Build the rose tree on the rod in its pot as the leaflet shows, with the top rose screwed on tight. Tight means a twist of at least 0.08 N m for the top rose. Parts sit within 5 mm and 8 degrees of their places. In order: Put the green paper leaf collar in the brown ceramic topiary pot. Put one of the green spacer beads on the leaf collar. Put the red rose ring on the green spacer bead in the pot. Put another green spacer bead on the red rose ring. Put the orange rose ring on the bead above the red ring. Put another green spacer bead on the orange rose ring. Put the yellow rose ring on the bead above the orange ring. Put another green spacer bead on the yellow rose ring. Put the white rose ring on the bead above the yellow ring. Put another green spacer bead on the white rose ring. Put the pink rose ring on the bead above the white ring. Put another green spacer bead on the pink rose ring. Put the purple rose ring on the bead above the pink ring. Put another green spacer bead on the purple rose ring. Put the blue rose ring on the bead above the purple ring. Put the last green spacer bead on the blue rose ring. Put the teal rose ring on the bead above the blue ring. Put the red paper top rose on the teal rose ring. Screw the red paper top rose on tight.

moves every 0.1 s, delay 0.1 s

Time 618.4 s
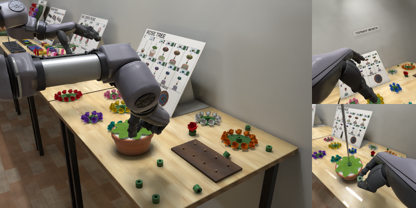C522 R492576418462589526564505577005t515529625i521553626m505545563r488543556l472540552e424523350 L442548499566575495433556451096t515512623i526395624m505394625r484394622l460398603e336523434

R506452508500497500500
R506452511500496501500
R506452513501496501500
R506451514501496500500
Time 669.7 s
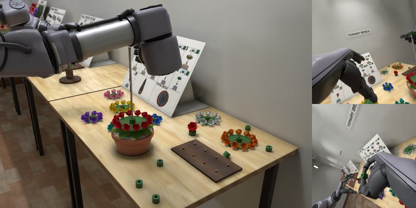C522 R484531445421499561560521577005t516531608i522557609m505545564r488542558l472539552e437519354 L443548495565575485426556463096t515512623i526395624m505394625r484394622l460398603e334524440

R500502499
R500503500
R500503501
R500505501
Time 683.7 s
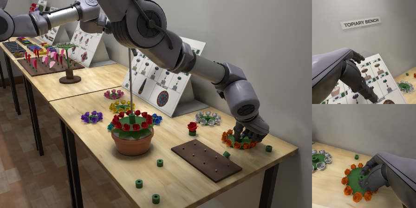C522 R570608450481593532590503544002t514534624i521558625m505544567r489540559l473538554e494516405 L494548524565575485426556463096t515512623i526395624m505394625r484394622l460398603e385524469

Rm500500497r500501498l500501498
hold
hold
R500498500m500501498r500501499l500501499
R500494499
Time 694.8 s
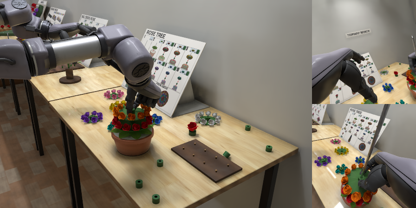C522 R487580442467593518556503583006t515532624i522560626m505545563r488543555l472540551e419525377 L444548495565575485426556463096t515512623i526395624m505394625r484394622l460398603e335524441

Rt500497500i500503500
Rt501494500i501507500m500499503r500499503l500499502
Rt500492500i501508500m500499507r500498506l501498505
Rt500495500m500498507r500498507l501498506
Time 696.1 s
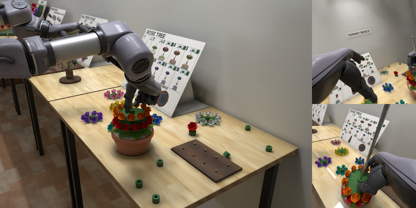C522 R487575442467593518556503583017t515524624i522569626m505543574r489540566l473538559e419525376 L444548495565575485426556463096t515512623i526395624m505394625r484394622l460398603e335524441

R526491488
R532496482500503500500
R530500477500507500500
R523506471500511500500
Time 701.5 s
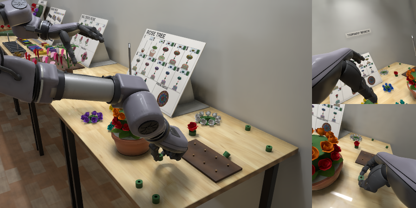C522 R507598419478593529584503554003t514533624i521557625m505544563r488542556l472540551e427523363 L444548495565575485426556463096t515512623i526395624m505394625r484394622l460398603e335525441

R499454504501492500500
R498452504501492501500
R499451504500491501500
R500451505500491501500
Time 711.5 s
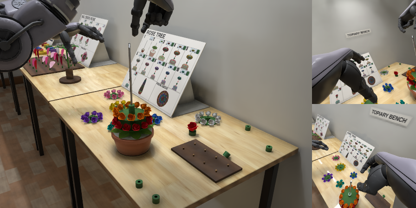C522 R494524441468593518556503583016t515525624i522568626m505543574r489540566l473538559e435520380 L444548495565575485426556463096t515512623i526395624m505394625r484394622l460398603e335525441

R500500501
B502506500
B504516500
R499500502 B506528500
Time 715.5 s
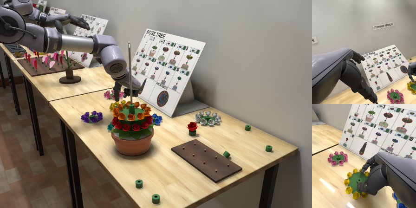C522 R470602513471593524569503572016t515525624i522568626m505543574r489540566l473538559e402521452 L417548566565575484426556463096t515512623i526395624m505394625r484394622l460398603e307524512

R499516501
R500511501
R501509501
R501508500
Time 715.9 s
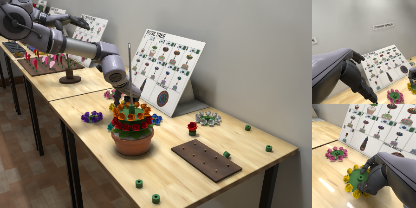C522 R470607513471593524569503572016t515525624i522568626m505543574r489540566l473538559e406520454 L417548566565575484426556463096t515512623i526395624m505394625r484394622l460398603e307524512

R500505500
hold
hold
R499501501t499500501
R499501502t499499501
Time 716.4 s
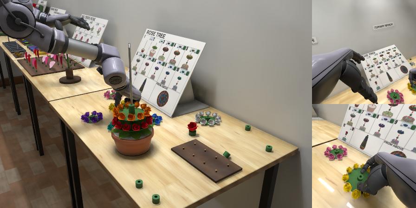C522 R470608513471593524569503572015t515525624i522567626m505543574r489540566l473538559e407519455 L417548566565575484426556463096t515512623i526395624m505394625r484394622l460398603e307524512

R499500502
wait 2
Rt500499500i500502499
Rt500502500i500498500
Rt500506500i499496500
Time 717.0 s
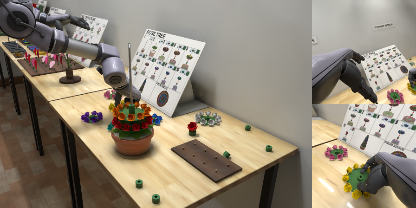C522 R470608513471593523569503572015t515525625i522567625m505543574r489540566l473538559e407519455 L417548566565575484426556463096t515512623i526395624m505394625r484394622l460398603e307525512

Ri499497501
Rt500506500i499495500
Rt500506500i500495500
Rt500505500i500494500
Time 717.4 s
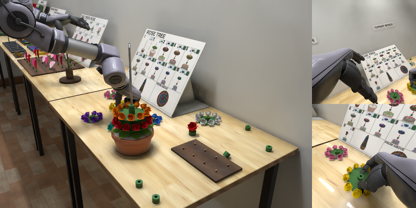C522 R470608513471593523569503572007t515531625i522563626m505543574r489540566l473538559e407519455 L417548566565575484426556463096t515512623i526395624m505394625r484394622l460398603e307524512

Rt500506499i500499499
Ri500500499
Rt500506498i499493498m500500499
Rt500509497i499487496m500500497r500501498l500500498
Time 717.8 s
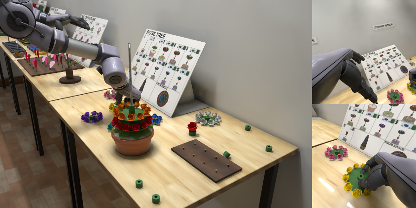C522 R470608513471593523569503572003t515535624i522562626m505543574r489540566l473538559e407519455 L417548566565575484426556463096t515512623i526395624m505394625r484394622l460398603e307524512

Rt501511496i499484495r500500497
Rt501508498i499489497m500500497r500500497l500500497
Rt501505499i500493498m500500497r500500497
R500500500m500500497r500500497l500500498
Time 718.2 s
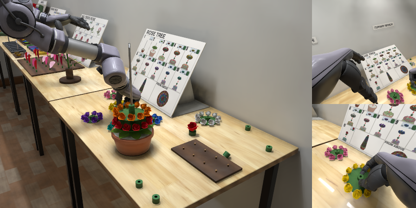C522 R470608513471593523569503572003t515534624i522560626m505544570r489540562l473538556e407519455 L417548566565575484426556463096t515512623i526395624m505394625r484394622l460398603e307524512

R499497500t501507498i499492497m500500497l500500498
R499492500t501506498i499494498m500500497r500501498
R500486500l500501499
R500479500l500501499
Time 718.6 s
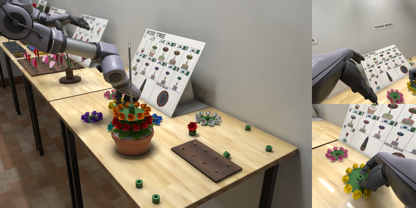C522 R470604513471593523569503572003t514534624i522560626m505544566r488541559l473538554e404520454 L417548566565575484426556463096t515512623i526395624m505394625r484394622l460398603e307525512

R498469501500499500500
R495461502500498500500t502507498i499494498
R494456501500497501500t502508498i499492498
R494455500500497501500t502509498m500501499r500501499l500501499
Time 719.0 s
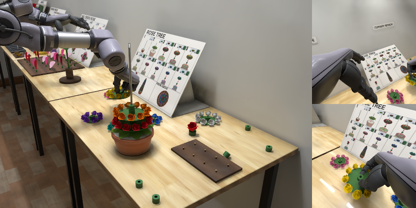C522 R468586514471593522567503574003t514534624i522560626m505544566r488541559l473539554e396523450 L417548566565575484426556463096t515512623i526395624m505394625r484394622l460398603e307525512

R495456500500497501500t502510498i499490497m500501498r500501498l500501498
R494457501500497501500t501509498i499491497m500501498r500501498
R494455502501496501500t500506498i499494497m500501498r500501498l500501498
R495455502501496501500t499495502i500504502m500499510r500498509l501498507
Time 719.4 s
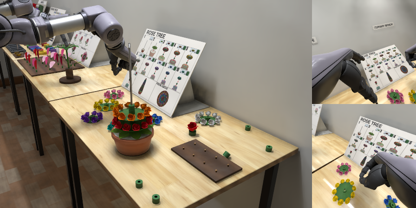C522 R465569514470593521564503577000t515542623i521552624m505545564r488542557l472540552e393524449 L417548566565575484426556463096t515512623i526395624m505394625r484394622l460398603e307525512

R495455501500497500500t500499502i500501502
R495456501500497500500t500500502
R495457502500496501500t500504500i499496500r500500502
R497456502500496501500i500496499
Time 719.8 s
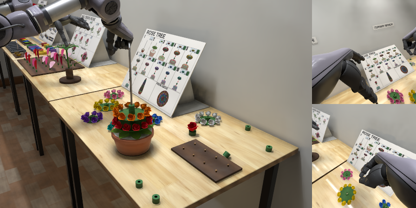C522 R463547514469593520560503580000t515541625i521553626m505544574r489540566l473538559e394524450 L417548566565575484426556463096t515512623i526395624m505394625r484394622l460398603e307525512

R497455502500497501500t501508497i499492497m500500498r500500498l500500499
R496455501500497501500t502512496i499488495m500500497r500500497l500500497
R495455501500496501500t502512495m500500497r500500497
R495459502t502511496m500500497r500500497l500500498
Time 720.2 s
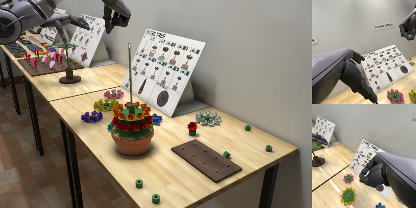C522 R461527514468593519557503582000t514543624i521551625m505544571r489540563l473538556e399522455 L417548566565575484426556463096t515512623i526395624m505394625r484394622l460398603e307525512

R496475502500498501500t502511496m500500497r500500497l500500498
R498491501m500500497r500500497l500500498
Rm500500497r500500497l500500498
Rm500500497r500501497l500501498
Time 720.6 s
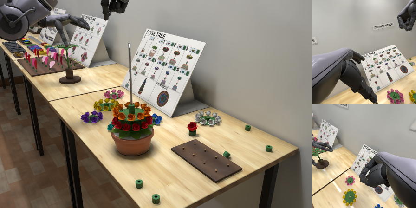C522 R460523515467593518556504583000t513543624i521551625m505544568r489540560l473538554e401521457 L417548566565575484426556463096t515512623i526395624m505394625r484394622l460398603e307525512

Rm500500497r500501497l500501498
Rm500500497l500501498
Rm500500497r500501498l500501498
R501500500m500501498r500501499
Rr500502499l500501499
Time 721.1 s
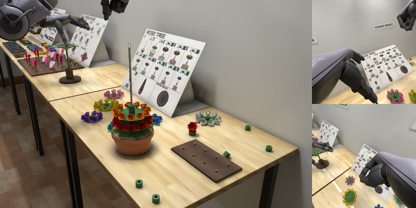C522 R460523515467593518556504583000t513543624i521551625m505544563r488542556l472539551e401520457 L417548566565575484426556463096t515512623i526395624m505394625r484394622l460398603e307524512

Rm500501499
hold
hold
R497518500t502508497i499492496m500500501r500499501l500500501
R495536501500501500500t502497499i500502499m500499505r500498504l500499504
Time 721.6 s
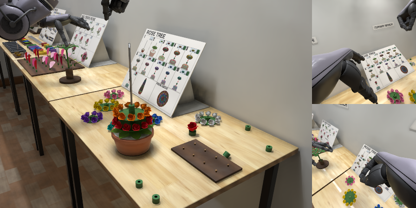C522 R460526515467593518555504583000t513543624i521551625m505545563r488543556l472540551e400521456 L417548566565575484426556463096t515512623i526395624m505394625r484394622l460398603e307524512

R494543502500502500500t501486501i501513501m500501507r500497509l500499504
R497544503500502499500t501482501i501517501m500499509r500499507l501497506
R497544503500502499500m500499507r500499506l500499506
R496542503l500499504
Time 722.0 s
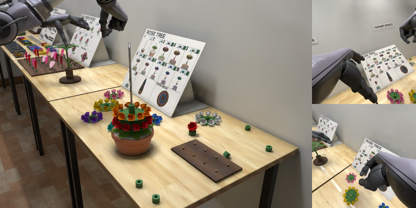C522 R458545516468593519558504582013t515527625i522566626m505544572r489541564l473537558e391524454 L417548566565575484426556463096t515512623i526395624m505394625r484394622l460398603e307524512

R496542503500502500500
R498541503
R497542503500502499500
R496542503
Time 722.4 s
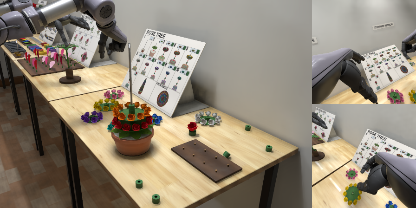C522 R457564517468593519559504580016t515525625i522568626m505543574r489540566l473537559e387525453 L417548566565575484426556463096t515512623i526395624m505394625r484394622l460398603e307524512

R495540502500502499500
R495540502
R494541502500502500500
R493541502
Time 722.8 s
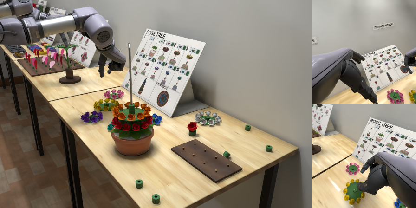C522 R455580518468593520561504579016t515524625i522568626m505543574r489540566l473537559e385525452 L417548566565575484426556463096t515512623i526395624m505394625r484394622l460398603e307524512

R494538502
R497536502500501499500
R499529500
R500523499
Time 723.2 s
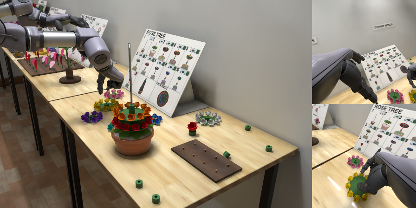C522 R452598519469593521562504578016t515524625i522568626m505543574r489540566l473537559e387524454 L417548566565575484426556463096t515512623i526395624m505394625r484394622l460398603e307524512

R501517499
R501512500
R500506501
hold
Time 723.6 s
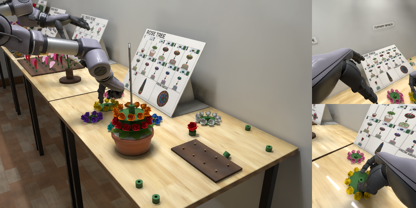C522 R453604519469593521562503578016t515524625i522568626m505543574r489540566l473537559e390524455 L417548566565575484426556463096t515512623i526395624m505394625r484394622l460398603e307524512

hold
hold
R502503500
R503506500
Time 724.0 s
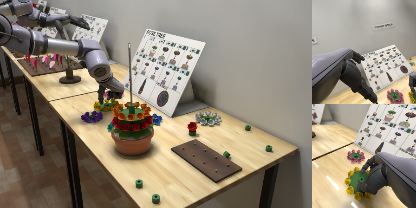C522 R453605519469593521562503578016t515524625i522568626m505543574r489540566l473537559e390524455 L417548566565575484426556463096t515512623i526395624m505394625r484394622l460398603e307524512

R503507500
R501506500
R500506500
R500506500
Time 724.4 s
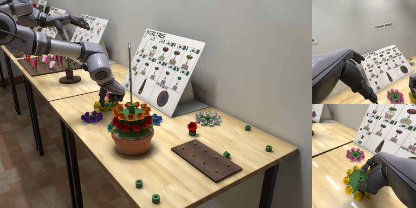C522 R453608519469593521562503578016t515524625i522568626m505543574r489540566l473537559e393523456 L417548566565575484426556463096t515512623i526395624m505394625r484394622l460398603e307524512

hold
hold
R500501500
Rt501500500i500501500
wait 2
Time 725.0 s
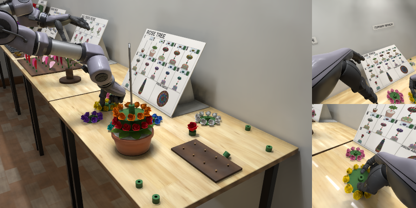C522 R454608519469593521562503578015t515525624i522567625m505543574r489540566l473537559e393523456 L417548566565575484426556463096t515512623i526395624m505394625r484394622l460398603e307524512

R500500501i500502500
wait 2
R500501501
Rt499499500
hold
